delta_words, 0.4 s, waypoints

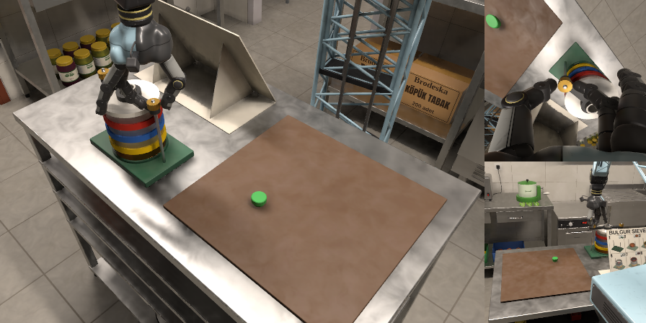R -190 516 723, 1 100 0, -100 1 3, 30, tips 0 -28 176, 30 101 173, 0 25 178, -30 105 172. Base. Camera 718, 0 69 72, 100 1 0

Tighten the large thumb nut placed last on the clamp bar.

R away 1 ccw 30 open 2t500499500i500519487m500501500r500517487 B500500500
